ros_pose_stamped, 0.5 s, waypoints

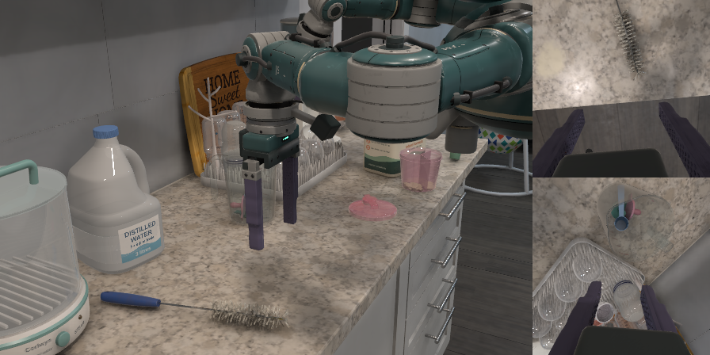R 493 -110 260, 48 -8 -88, 73 58 35, 42. L 268 323 193, 0 0 -100, 0 -100 0, 80. Camera -91 930 520, 49 -80 -34, -86 -51 -3
right_pose: {position: {x: 0.4933, y: -0.1097, z: 0.2601}, orientation: {x: 0.450, y: 0.857, z: 0.079, w: 0.237}}
right_gripper: {position: 0.0419}
left_pose: {position: {x: 0.2684, y: 0.3226, z: 0.1927}, orientation: {x: 1.000, y: 0.000, z: 0.000, w: 0.001}}
left_gripper: {position: 0.0800}

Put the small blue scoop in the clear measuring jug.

right_pose: {position: {x: 0.4866, y: -0.1228, z: 0.2655}, orientation: {x: 0.451, y: 0.858, z: 0.076, w: 0.234}}
left_pose: {position: {x: 0.2684, y: 0.3228, z: 0.1930}, orientation: {x: 1.000, y: 0.000, z: 0.000, w: 0.000}}
